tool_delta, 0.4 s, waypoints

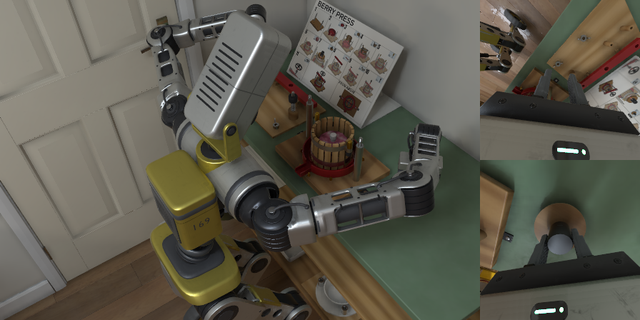R 401 1142 941, 0 100 0, 97 0 -25, 43. L -25 977 1309, 0 100 0, 48 0 88, 32. Base. Camera 1198, -7 72 69, 100 9 0

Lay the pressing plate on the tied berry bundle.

R500500453500500500490 L500500500 B500500500
